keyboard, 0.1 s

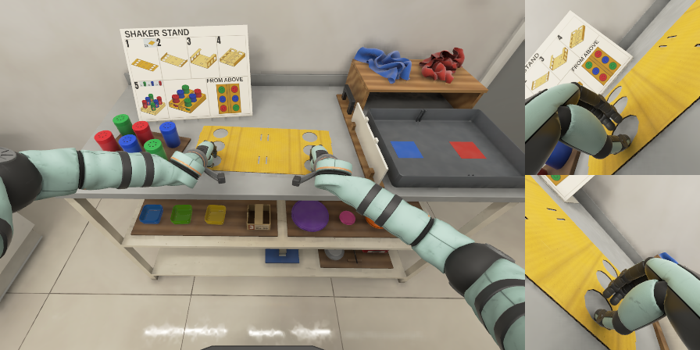R 156 531 502, 3 93 37, 6 -37 93, 17, tips 13 26 104, 18 55 105, 3 56 105. L -154 531 519, 3 93 38, -6 38 -92, 17, tips 13 -26 104, 18 -55 105, 3 -55 105. Base. Head 0 42. Camera 1368, 0 76 65, 100 0 0

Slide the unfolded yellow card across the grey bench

R> d1 r1 s11 z4 thumb 0 -1 1 L> d1 s12 z4
